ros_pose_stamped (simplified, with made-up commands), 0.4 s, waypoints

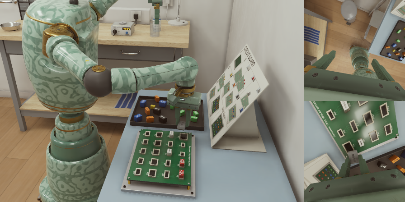R 538 -362 77, 0 1 -100, -96 30 0, 25. L 428 211 317, 0 0 -100, 0 -100 0, 110. Base. Camera 460 -1265 654, -3 88 -48, 100 4 0
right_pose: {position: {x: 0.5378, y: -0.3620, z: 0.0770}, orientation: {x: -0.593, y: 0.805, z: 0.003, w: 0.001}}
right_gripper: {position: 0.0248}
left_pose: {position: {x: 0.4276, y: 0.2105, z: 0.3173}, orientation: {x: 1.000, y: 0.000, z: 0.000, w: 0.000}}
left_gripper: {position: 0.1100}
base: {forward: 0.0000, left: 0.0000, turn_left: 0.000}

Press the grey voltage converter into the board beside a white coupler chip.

right_pose: {position: {x: 0.5405, y: -0.3866, z: 0.0682}, orientation: {x: -0.672, y: 0.741, z: 0.001, w: -0.001}}
right_gripper: {position: 0.0000}
left_pose: {position: {x: 0.4275, y: 0.2107, z: 0.3174}, orientation: {x: 1.000, y: 0.000, z: 0.000, w: 0.000}}
base: {forward: 0.0000, left: 0.0002, turn_left: 0.000}
